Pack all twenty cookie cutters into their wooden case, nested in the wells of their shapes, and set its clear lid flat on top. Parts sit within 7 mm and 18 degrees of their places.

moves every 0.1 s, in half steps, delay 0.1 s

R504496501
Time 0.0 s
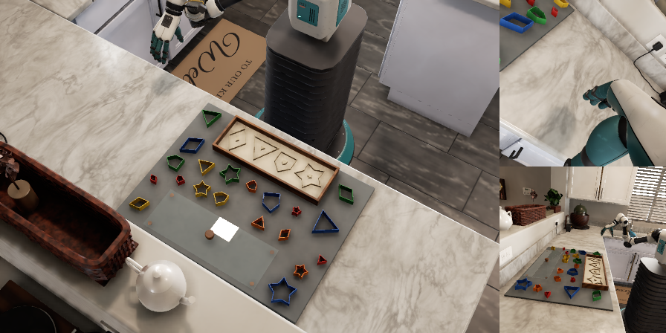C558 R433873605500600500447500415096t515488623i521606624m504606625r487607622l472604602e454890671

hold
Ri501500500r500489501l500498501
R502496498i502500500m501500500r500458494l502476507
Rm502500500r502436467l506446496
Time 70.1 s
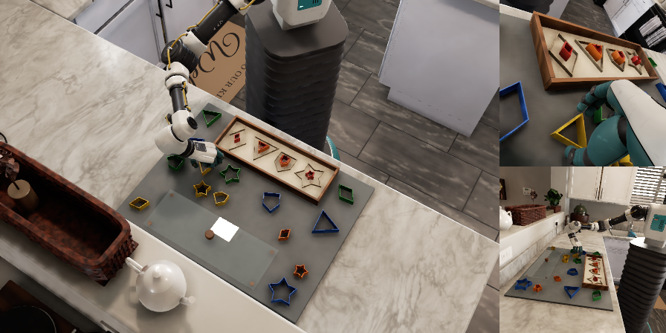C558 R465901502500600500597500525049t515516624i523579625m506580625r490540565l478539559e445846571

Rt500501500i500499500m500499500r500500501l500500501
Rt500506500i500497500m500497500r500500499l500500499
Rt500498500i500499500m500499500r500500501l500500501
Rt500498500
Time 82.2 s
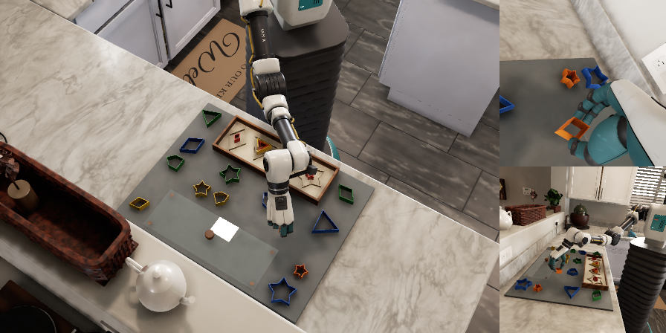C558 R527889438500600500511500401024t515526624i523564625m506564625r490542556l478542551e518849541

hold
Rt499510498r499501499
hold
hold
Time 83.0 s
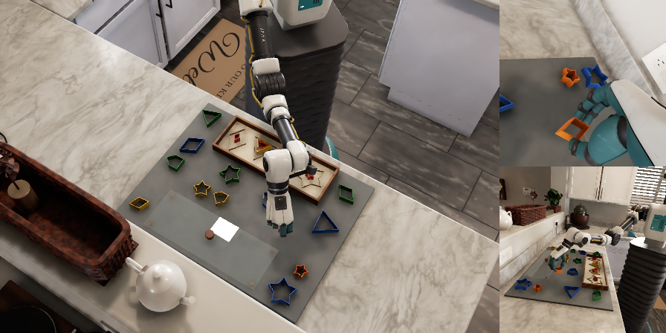C558 R526889439500600500511500401024t514525624i523564625m506564625r489543556l478542551e516849543

Rt501511497i500495499 B468475500
B467474500
B469475500
B473479500
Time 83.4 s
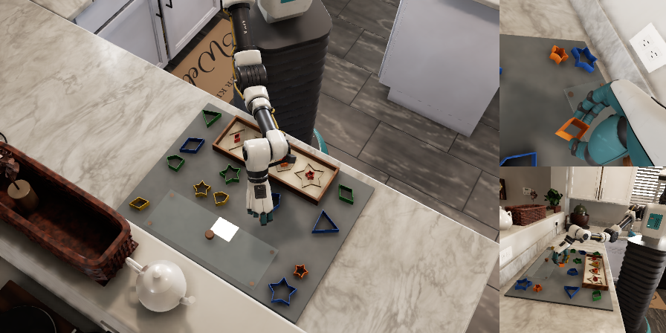C558 R510888449500600500511500401024t514525624i524564625m506564625r489543556l478542551e502849552

B480485500
B489491500
hold
hold
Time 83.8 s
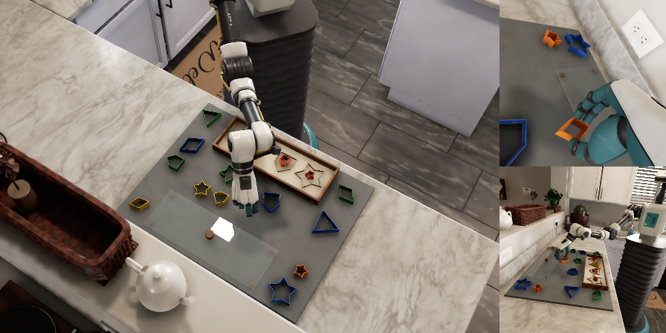C558 R502888455500600500511500401024t514525624i524564625m506564625r489543556l478542551e493849557

hold
hold
Rt502511498
hold
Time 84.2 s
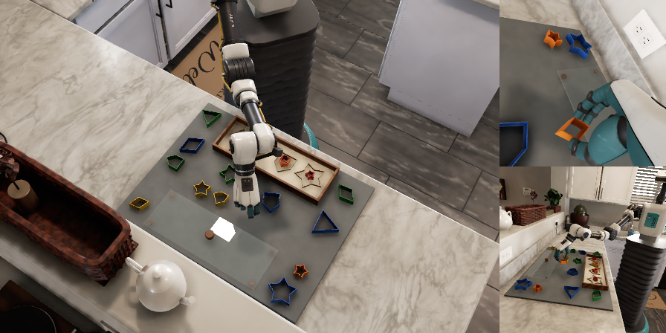C558 R503889454500600500511500401024t514525624i524564625m506564625r489543556l478542551e493849557

hold
hold
hold
hold
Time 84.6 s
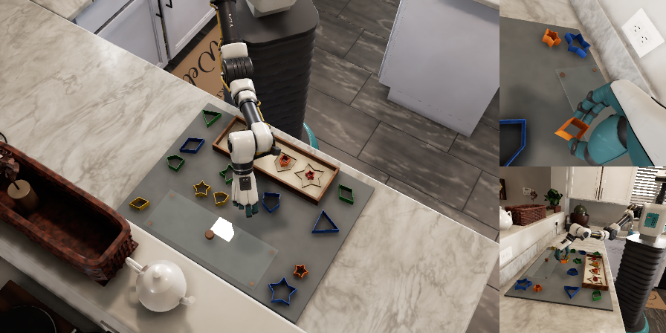C558 R502888454500600500511500401024t515525624i524564625m506564625r489543556l478542551e493849557

R500496516500498500500
R495498532500496500500
R492500553500494500500
R491500571500492500500
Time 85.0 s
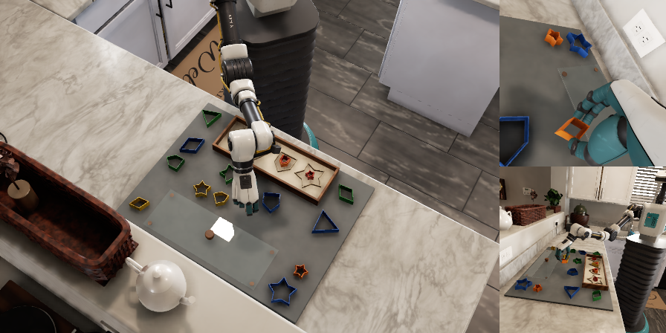C558 R502888457500600500512500401024t515525624i524564625m506564625r489543556l478542551e492852560

R489500587500490500500
R487502597500488500500
R484504605502486500500
R484504605502486500500
